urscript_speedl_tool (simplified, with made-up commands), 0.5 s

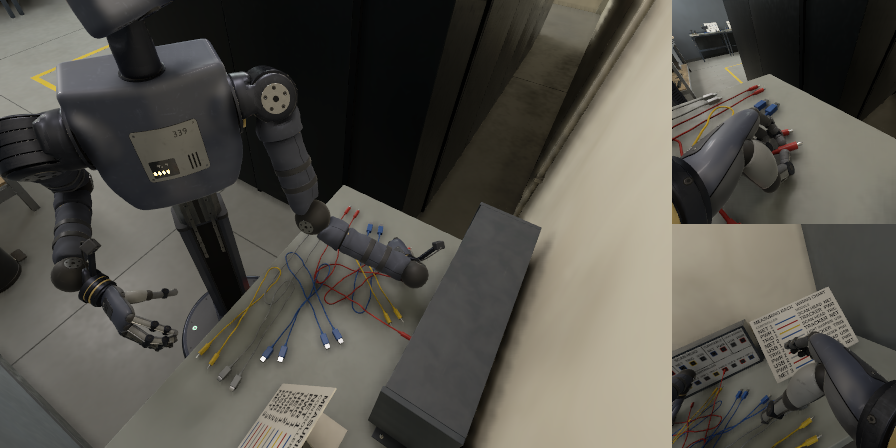R -331 737 352, 87 46 19, 30 -20 -93, 96, tips 15 -12 123, 21 106 124, 4 106 125, -13 107 122, -28 104 102. L 251 969 684, 36 83 42, 61 13 -78, 0, tips 18 -35 105, 19 -56 108, 7 -45 63, -10 -42 57, -22 -41 51. Base. Camera 979, 2 77 64, 100 -3 0

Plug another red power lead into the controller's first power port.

right: speedl(in_tool([0.000, 0.000, 0.000, 0.00, 0.00, 0.00]), a=5)
right: rq_move(0)
right: set_thumb([0.000, 0.000, 0.000])
right: set_index([0.000, 0.000, 0.000])
right: set_middle([0.000, 0.000, 0.000])
right: set_ring([0.000, 0.000, 0.000])
right: set_little([0.000, 0.000, 0.000])
left: speedl(in_tool([0.091, 0.027, -0.092, -0.56, 0.03, 0.62]), a=5)
left: rq_move(254)
left: set_thumb([0.002, -0.018, -0.011])
left: set_index([0.003, 0.014, -0.012])
left: set_middle([0.000, 0.000, 0.000])
left: set_ring([0.001, -0.004, -0.002])
left: set_little([0.000, 0.000, 0.000])
set_base([0.000, 0.000, 0.000])
